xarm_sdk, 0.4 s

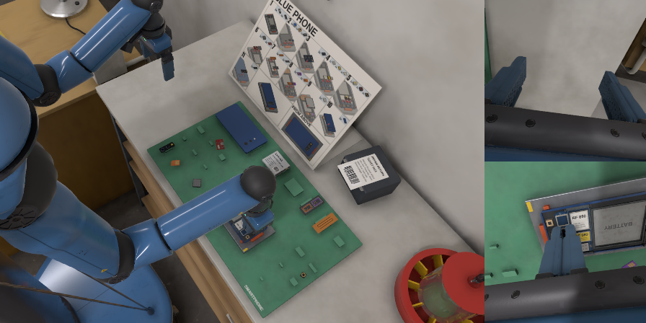R 444 -291 48, 0 0 -100, 6 100 0, 4. L 520 216 132, 1 0 -100, 0 100 0, 94. Base. Camera 125 -563 1069, 35 36 -86, 78 -63 6
right.set_servo_cartesian([444.1, -291.1, 48.4, -179.9, -0.2, 176.5])
right.set_gripper_position(40)
left.set_servo_cartesian([520.0, 215.5, 131.6, 179.9, 0.8, 180.0])
left.set_gripper_position(850)
base.move(0.0, 0.0, 0.0)

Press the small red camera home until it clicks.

right.set_servo_cartesian([443.2, -291.1, 45.1, -179.9, -0.2, 176.4])
right.set_gripper_position(0)
base.move(0.2, 0.0, 0.0)
